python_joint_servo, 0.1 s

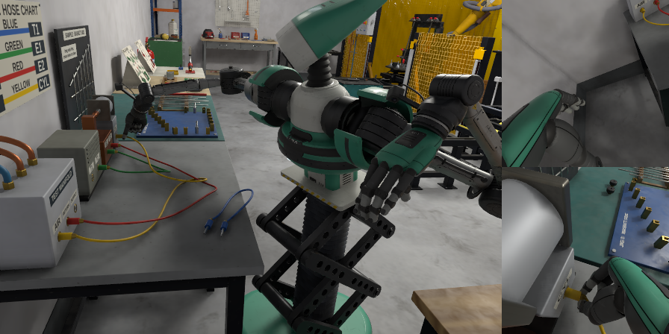R joints 98 98 -95 87 60 -66 122, 434 -706 51, 50 2 -86, -38 -89 -24, 0, tips 11 36 124, 16 54 125, 6 45 63, -10 42 56, -22 42 51. L joints 135 132 -74 143 102 -95 12, 259 402 233, 0 0 -100, -100 0 0, 96, tips 15 12 123, 21 -106 124, 4 -106 125, -13 -107 122, -28 -104 102. Torso joints 178. Base. Camera 775 761 520, -51 -78 -38, -85 53 5
right.servo_j([1.712, 1.718, -1.659, 1.512, 1.042, -1.160, 2.137])
right.gripper.move(0.000)
right.move_thumb(0.011, 0.036, 0.124)
right.move_index(0.016, 0.054, 0.125)
right.move_middle(0.006, 0.045, 0.063)
right.move_ring(-0.010, 0.042, 0.056)
right.move_little(-0.022, 0.042, 0.051)
left.servo_j([2.351, 2.298, -1.286, 2.496, 1.783, -1.666, 0.217])
left.gripper.move(0.096)
left.move_thumb(0.015, 0.012, 0.123)
left.move_index(0.021, -0.106, 0.124)
left.move_middle(0.004, -0.106, 0.125)
left.move_ring(-0.013, -0.107, 0.122)
left.move_little(-0.028, -0.104, 0.102)
torso.move(0.178)
base.move(0.000, 0.000, 0.000)

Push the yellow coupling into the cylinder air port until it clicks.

right.servo_j([1.710, 1.728, -1.655, 1.529, 1.038, -1.145, 2.141])
right.move_thumb(0.018, 0.063, 0.112)
right.move_index(0.021, 0.029, 0.112)
right.move_ring(-0.011, 0.042, 0.056)
right.move_little(-0.021, 0.041, 0.051)
left.servo_j([2.349, 2.295, -1.288, 2.496, 1.781, -1.664, 0.218])
base.move(0.000, 0.000, 0.001)
